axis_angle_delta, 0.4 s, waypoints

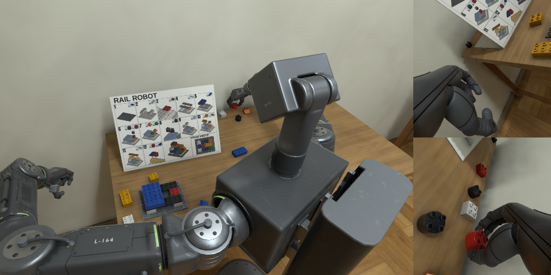R 626 -504 55, 30 -23 -93, 60 80 0, 26, tips 13 19 104, 20 58 105, 5 57 105, -8 34 55, -18 33 49. L 573 363 100, 0 0 -100, -64 77 0, 16, tips 14 -20 91, 14 -59 92, 5 -37 63, -8 -34 55, -18 -33 50. Base. Camera -109 395 789, 55 -53 -64, -67 -75 4

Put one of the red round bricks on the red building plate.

right position: 0.0 0.0 0.7; rotation: 0.91 0.38 0.14 0.1; gripper: 1.0; thumb: 0.1 1.7 -0.5; index: -0.1 -0.9 -0.3; middle: 0.0 -0.8 -0.3; ring: 0.0 0.0 -0.3; little: 0.1 0.0 -0.2
left position: 0.0 0.0 0.0; rotation: -0.40 -0.92 0.01 0.1; thumb: 0.0 0.0 0.1; index: 0.0 0.1 0.0; middle: 0.0 0.0 0.0; ring: 0.0 0.0 0.0; little: 0.0 0.0 0.0
base: 0.0 0.0 0.0
